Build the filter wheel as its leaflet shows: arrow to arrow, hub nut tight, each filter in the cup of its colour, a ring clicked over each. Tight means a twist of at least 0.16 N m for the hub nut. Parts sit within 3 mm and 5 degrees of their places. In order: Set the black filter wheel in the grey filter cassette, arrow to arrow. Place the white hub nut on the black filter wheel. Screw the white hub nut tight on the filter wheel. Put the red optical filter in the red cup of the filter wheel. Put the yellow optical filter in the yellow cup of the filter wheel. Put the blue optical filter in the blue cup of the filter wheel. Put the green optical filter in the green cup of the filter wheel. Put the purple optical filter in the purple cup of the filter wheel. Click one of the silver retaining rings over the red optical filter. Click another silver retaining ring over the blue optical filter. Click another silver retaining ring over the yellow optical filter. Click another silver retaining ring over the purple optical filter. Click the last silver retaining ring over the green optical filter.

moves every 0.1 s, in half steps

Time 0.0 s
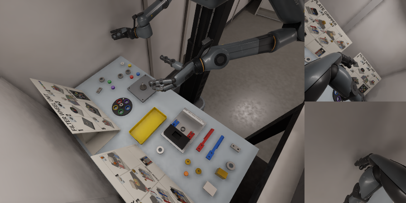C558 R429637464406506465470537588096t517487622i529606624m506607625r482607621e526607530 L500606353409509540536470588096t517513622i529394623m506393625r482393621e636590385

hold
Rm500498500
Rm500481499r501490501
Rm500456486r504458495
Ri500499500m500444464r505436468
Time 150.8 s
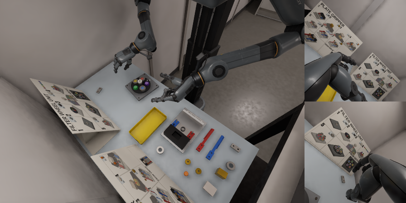C558 R443652404454589498425460448031t517514624i526579625m506544575r487540567e478608507 L501621340411529536526469591065t517511623i528401625m506456575r487460567e633587377

R455466503472524499500 L501572438489492464500t500488502i499514501
R456466503472524499500 L501572438489490464500t500489500i499510499e467486448
R456464503474522499500 L501572438489488464500t500490499i499509499
R456466503473522497500 L503572437487488464500t500491500i499508500
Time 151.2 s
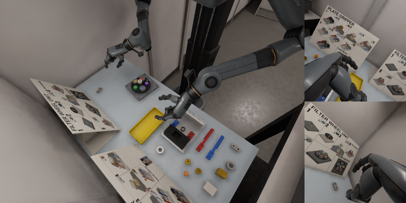C558 R433644404454588487417453471031t517514624i526579625m506544575r487540567e479608508 L502638326420554526511471595043t517496624i527416625m506456575r487460567e626585366

R456466503473524495500e498502494 L502572440487488464500t500490500
R457464505473524495500 L500572441488488466500t500495500i500503500
R455464503473524495500 L500572441486486467500
R455466503473524495500 L500572441486486467500t500498500e439524484
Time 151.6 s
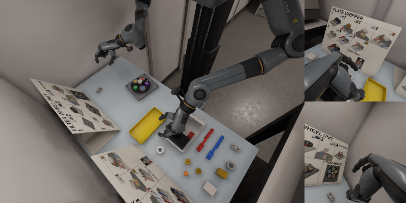C558 R425637404455587478412453493031t517514624i526579625m506544575r487540567e479608506 L502653314432572515498478597034t517489624i527421625m506456575r487460567e616589360

R456466503472522493500 L500574441486486467500t500499500i500503500e433526486
R456466503472522493500 L501576442486484467500t500491500i499510499m500500498r500500498e427532492
R456464503474522492500 L502582451485486471500t500501500i500501500m500500501r500499500e425536503
R455464503475522490500 L499588456488490477500t499500500i500497500m500500501e423534510
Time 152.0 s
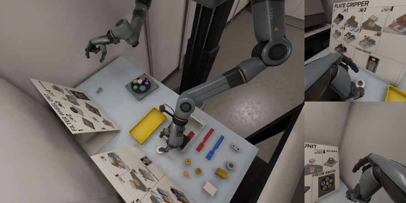C558 R414629404456584467410461520031t517514624i526579625m506544575r487540567e480609503 L503673299452588499483491598028t517485624i526426625m506456574r487460566e601595359

R458466502480518492500 L500582470493492486500t500503500r500500501e435530515
R463470503488510496500 L500564487
R473478503493504498500 L501538497
L503514501
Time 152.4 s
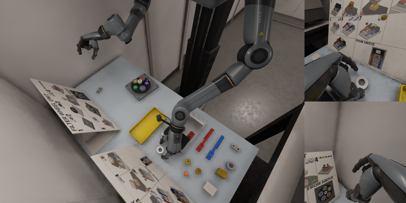C558 R407623405457582463410467530031t517514624i526579625m506544575r487540567e478609500 L503685296456590497480494598032t517487624i526421625m506456575r487460567e590600361

hold
hold
L500500500
L498504501
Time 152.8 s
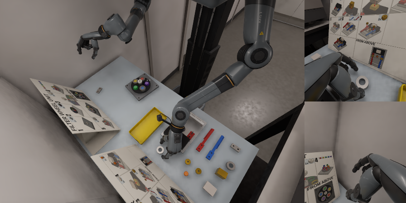C558 R407623405457582463411466529031t517514624i526579625m506544575r487540567e478609500 L504685296456590496480494598032t517487624i526421625m506456575r487460567e590600361

L496506501
L494508502
R500498500 L494508502
L494510502
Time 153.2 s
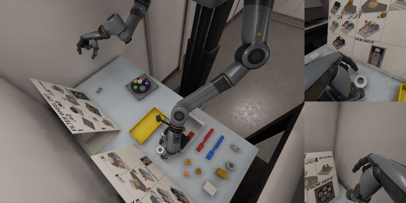C558 R407623405457582463411466529031t517514624i526579625m506544575r487540567e478609500 L502686297456590496480494598032t517487624i526421625m506456575r487460567e588601362

L494510502
L498510501
L498508501
L498508501
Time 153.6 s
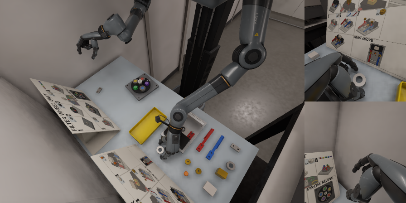C558 R407623405457582463411466529031t517514624i526579625m506544575r487540567e478609500 L502689297456590496480494598032t517487624i526421625m506456575r487460567e586602363

L498510501
L498510501
L500510500
L500510500
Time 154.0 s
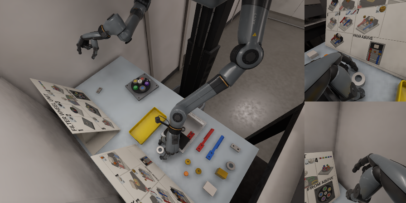C558 R407623405457582463411466529031t517514624i526579625m506544575r487540567e478609500 L501690297456590497480494598032t517488624i526421625m506456575r487460567e584602363

L500500500
Lt499499500i500499500
hold
hold
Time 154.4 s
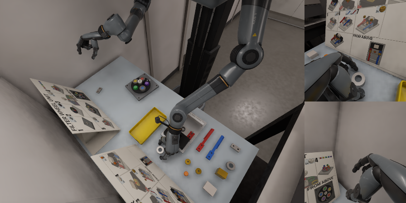C558 R407623404457582463411466529031t517514624i526579625m506544575r487540567e478609500 L501690297456590497480494598033t517488624i527420625m506456575r487460567e585602363

L501500502
hold
Lt500497500i500503500
L501498502t500495500i500505500
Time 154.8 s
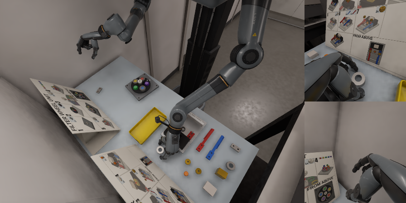C558 R407623405457582463411466529031t517514624i526579625m506544575r487540567e478609500 L501690297456590497480494598031t517487624i526421625m506456575r487460567e585602363

L501496502
Lt500496500i500505500
Lt500496500i500505500
Lt500496500
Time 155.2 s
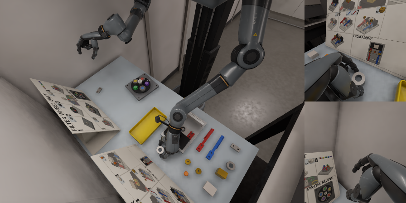C558 R407623405457582463411466529031t517514624i526579625m506544575r487540567e478609500 L501690297456590496480494598023t517481624i526428625m506456575r487460567e585602363

Lt500496500i500504500
Lt500496500i500504500
Lt500497499m500500499
Lt501491498i500509498m500500497r500500497
Lt501486497i499514496
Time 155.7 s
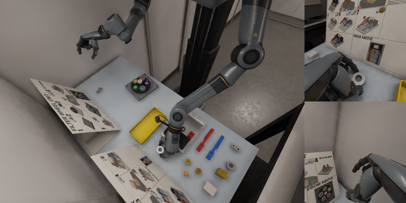C558 R407623405457582463411466529031t517514624i526579625m506544575r487540567e478609500 L501690297456590496480494598020t517480624i526429625m506456575r487460567e585602363

Lt502485497m500500497r500500497
Lt502484497i499515496m500500497r500500497
L500496500m500500497r500500497
L500478500m500500497r500500497
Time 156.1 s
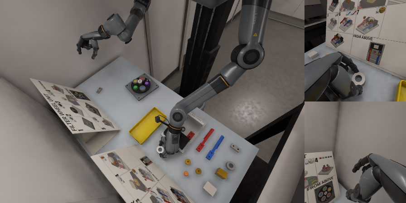C558 R407623405457582463411466529031t517514624i526579625m506544575r487540567e478609500 L501690297456590496480494598018t516478623i526431625m506456571r487460563e585602363

L501458502m500500497r500500497
L499436515
L495422534t504484497i499516496m500500497r500499497e546480486
L488430562t504483496i499516495m500500497e540486494
